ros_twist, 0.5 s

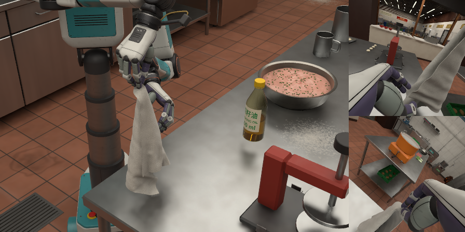R 592 148 364, -1 0 -100, 76 -64 0, 0, tips 16 46 119, 21 59 122, 4 57 122, -12 53 120, -28 56 107. L 497 182 168, 71 -41 -57, -50 -87 0, 28, tips 15 -27 121, 21 -70 123, 4 -70 123, -13 -71 120, -28 -73 107. Camera 1591 122 914, -83 10 -55, 11 99 1

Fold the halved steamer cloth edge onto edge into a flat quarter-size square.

right_twist: {linear: {x: 0.000, y: 0.000, z: 0.000}, angular: {x: 0.00, y: 0.00, z: 0.00}}
right_gripper: {position: 0.000}
right_thumb: {thumb_x: 0.000, thumb_y: 0.000, thumb_z: 0.000}
right_index: {index_x: 0.000, index_y: 0.000, index_z: 0.000}
right_middle: {middle_x: 0.000, middle_y: 0.000, middle_z: 0.000}
right_ring: {ring_x: 0.000, ring_y: 0.000, ring_z: 0.000}
right_little: {little_x: 0.000, little_y: 0.000, little_z: 0.000}
left_twist: {linear: {x: 0.050, y: -0.030, z: -0.042}, angular: {x: 0.00, y: 0.00, z: 0.00}}
left_gripper: {position: 0.030}
left_thumb: {thumb_x: 0.000, thumb_y: 0.006, thumb_z: 0.002}
left_index: {index_x: 0.000, index_y: -0.003, index_z: 0.000}
left_middle: {middle_x: 0.000, middle_y: 0.000, middle_z: 0.000}
left_ring: {ring_x: 0.000, ring_y: 0.000, ring_z: 0.000}
left_little: {little_x: 0.002, little_y: 0.002, little_z: 0.000}
